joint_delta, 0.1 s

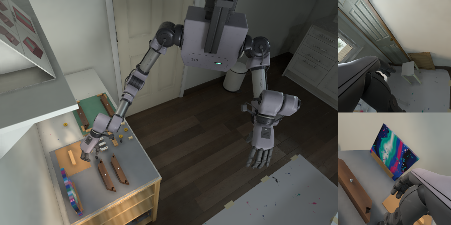R joints 2 28 79 7 -48 33, 483 -528 91, 2 -3 -100, 87 -49 4, 41, tips 15 19 124, 23 75 125, 5 75 126, -11 40 66, -27 38 59. L joints 35 16 118 -162 115 -171, 521 209 437, 0 0 -100, -100 0 0, 96, tips 15 12 123, 26 -105 124, 5 -106 125, -16 -106 122, -40 -102 103. Torso joints 709. Base. Camera 1032 -93 1142, -68 -5 -73, -16 98 8

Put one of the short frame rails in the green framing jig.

R496502503502502502500t500500500i500500500m500501500r500500500l500500500 L498499503498502499500 B512500510
